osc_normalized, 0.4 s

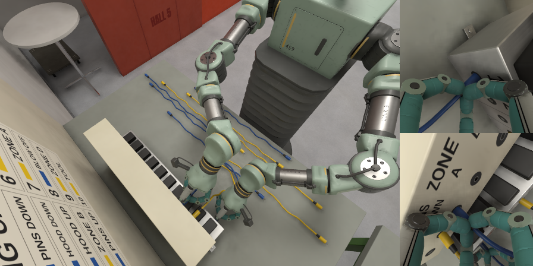R 728 56 191, 64 0 -77, -77 0 -64, 2, tips 0 -3 128, 10 6 134, -10 6 134. L 677 159 56, 64 -1 -77, 77 0 64, 1, tips 0 4 129, 10 -6 134, -10 -5 134. Base. Camera 761 177 839, -31 -36 -88, -71 70 -3

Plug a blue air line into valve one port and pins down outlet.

[-0.057, -0.002, -0.014, 0.000, 0.000, 0.000, 1.00, 0.000, 0.000, 0.000, 0.000, 0.000, 0.000, 0.000, 0.000, 0.000, -0.056, 0.000, -0.014, 0.009, 0.005, 0.009, 1.00, 0.000, 0.000, 0.000, 0.000, 0.000, 0.000, 0.000, 0.000, 0.000, 0.002, 0.000, -0.001]
